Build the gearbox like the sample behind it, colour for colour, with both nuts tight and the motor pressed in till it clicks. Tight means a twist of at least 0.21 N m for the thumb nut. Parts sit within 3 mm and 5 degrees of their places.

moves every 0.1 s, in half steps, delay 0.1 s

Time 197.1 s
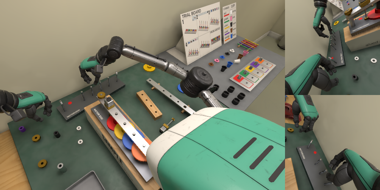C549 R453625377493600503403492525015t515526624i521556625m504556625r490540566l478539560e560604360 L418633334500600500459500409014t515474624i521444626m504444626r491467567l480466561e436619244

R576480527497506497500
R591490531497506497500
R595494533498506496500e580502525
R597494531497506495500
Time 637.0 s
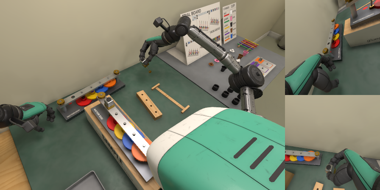C549 R509611399464586464451515586019t516528624i523562626m507562625r490543556l478542551e611602366 L417641329500600500473500404032t515477624i523430625m506430626r490459566l478460559e434614230

R447488479491488526500
R447490476491488526500
R447490476490488528500e489510504
R448490478490490528500
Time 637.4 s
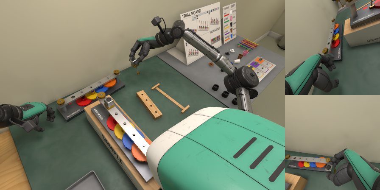C549 R496609394452575455440510580019t516528624i523562626m507562625r490543556l478542551e607605367 L417641329500600500473500404032t515477624i523430625m506430626r490459566l478460559e434614230

R448488478490490528500
R445492478491488526500
R444494477492490525500
R441494471494492523500
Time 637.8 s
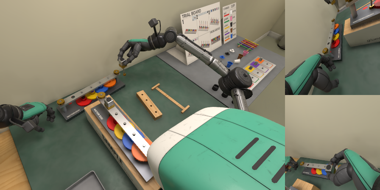C549 R486607390443563447434503575019t516528624i523562626m507562625r490543556l478542551e604608368 L417641329500600500473500404032t515477624i523430625m506430626r490459566l478460559e434614230

R438496469494494516500t504535485m499487494
R433500465497496510500
R430502460498498506500e453492500
R429502457
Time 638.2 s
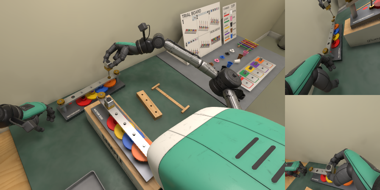C549 R469607381440554442430499571019t515528624i523562626m507562625r490543556l478542551e593610369 L417641329500600500473500404032t515477624i523430625m506430626r490459566l478460559e434614230

R432502456
R431504458
R429502457
R429502454e442484485
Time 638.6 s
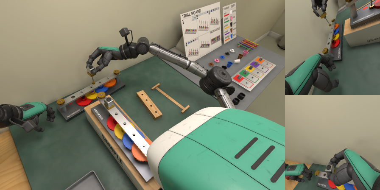C549 R455607373439554442430499571019t515528624i523562626m507562625r490543556l478542551e583608368 L417641329500600500473500404032t515477624i523430625m506430626r490459566l478460559e434614230

R431502455
R437502460
R450508469
R463512479
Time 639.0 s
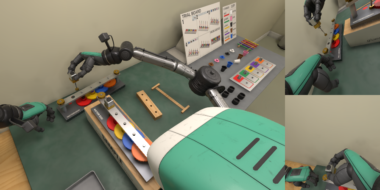C549 R439609364440554442430499571019t515528624i523561626m507562625r490543556l478542551e568606364 L417642329500600500473500404032t515477624i523430625m506430626r490459566l478460559e434614230

R479518488
R492522494
R498518499
R500512500
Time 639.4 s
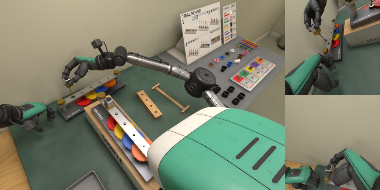C549 R436613362439554442430499572019t515528624i523561626m507562625r490543556l478542551e565607363 L417641329500600500473500404032t515477624i523430625m506430626r490459566l478460559e434614230

Re503496500
hold
hold
hold
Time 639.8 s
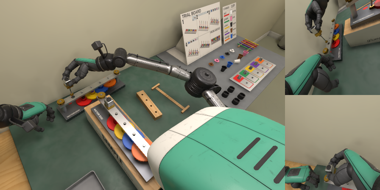C549 R436613362439554442430498572019t515528624i523561626m507562625r490543556l478542551e566607363 L417641329500600500473500404032t515477624i523430625m506430626r490459566l478460559e434614230

R500500500498502499500
R500500500497504497500
R498500499498506496500
R498500499498506496500
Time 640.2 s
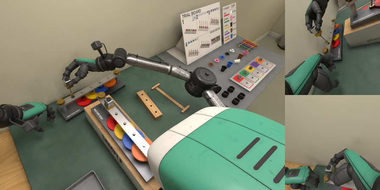C549 R436614362439554442432500573019t515528624i523561626m507562625r490543556l478542551e566607363 L417641329500600500473500404032t515477624i523430625m506430626r490459566l478460559e434614230

R500502500
R500506500498500499500
R500508500
R501506498
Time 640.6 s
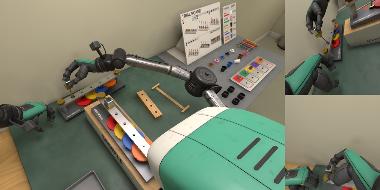C549 R436615362439554443433502574019t515528624i523561626m507562625r490543556l478542551e565606363 L417641329500600500473500404032t515477624i523430625m506430626r490459566l478460559e434614230

hold
R503502500
hold
R500500500
